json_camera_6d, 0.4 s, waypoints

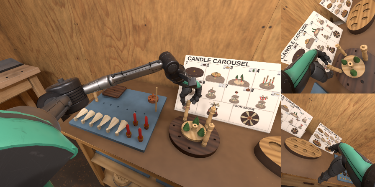R 547 155 40, 20 66 72, 56 -68 47, 96, tips 15 -12 123, 21 106 124, 4 106 125, -13 107 122, -28 104 102. L 205 36 553, 6 80 60, -93 26 -26, 28, tips 15 -26 124, 24 -68 125, 6 -69 125, -10 -41 61, -21 -39 56. Base. Head 36 32. Camera 508, -5 -81 -58
{"right": {"position": [0.547, 0.155, 0.040], "rotation": [-0.806, -0.310, 0.505, 0.558, -0.684, 0.470], "gripper": 0.096, "thumb": [0.015, -0.012, 0.123], "index": [0.021, 0.106, 0.124], "middle": [0.004, 0.106, 0.125], "ring": [-0.013, 0.107, 0.122], "little": [-0.028, 0.104, 0.102]}, "left": {"position": [0.205, 0.036, 0.553], "rotation": [0.363, 0.540, -0.759, -0.930, 0.262, -0.259], "gripper": 0.028, "thumb": [0.015, -0.026, 0.124], "index": [0.024, -0.068, 0.125], "middle": [0.006, -0.069, 0.125], "ring": [-0.010, -0.041, 0.061], "little": [-0.021, -0.039, 0.056]}, "base": [0.000, 0.000, 0.000], "head": [0.636, 0.557]}

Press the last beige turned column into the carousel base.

{"right": {"position": [0.547, 0.154, 0.040], "rotation": [-0.804, -0.314, 0.504, 0.562, -0.678, 0.474], "gripper": 0.096, "thumb": [0.015, -0.012, 0.123], "index": [0.021, 0.106, 0.124], "middle": [0.004, 0.106, 0.125], "ring": [-0.013, 0.107, 0.122], "little": [-0.028, 0.104, 0.102]}, "left": {"position": [0.202, 0.017, 0.539], "rotation": [0.363, 0.540, -0.759, -0.930, 0.262, -0.259], "gripper": 0.028, "thumb": [0.015, -0.025, 0.124], "index": [0.024, -0.068, 0.125], "middle": [0.007, -0.069, 0.125], "ring": [-0.010, -0.040, 0.065], "little": [-0.021, -0.039, 0.058]}, "base": [0.000, 0.000, 0.000], "head": [0.636, 0.557]}
